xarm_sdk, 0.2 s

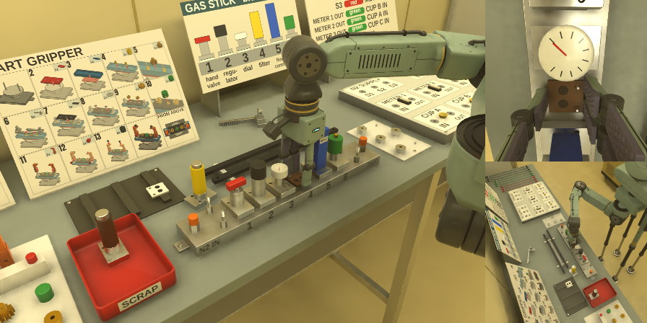R 592 -17 47, 0 0 -100, 100 -1 0, 37. Base. Camera 96 460 526, 69 -47 -55, -58 -81 -4
arm.set_servo_cartesian([592.1, -16.5, 47.1, 180.0, 0.0, 89.2])
arm.set_gripper_position(263)
base.move(0.0, 0.0, 0.0)

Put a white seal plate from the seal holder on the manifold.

arm.set_servo_cartesian([592.1, -16.5, 61.1, 180.0, -0.1, 89.3])
arm.set_gripper_position(198)
base.move(-0.1, -0.1, 0.0)
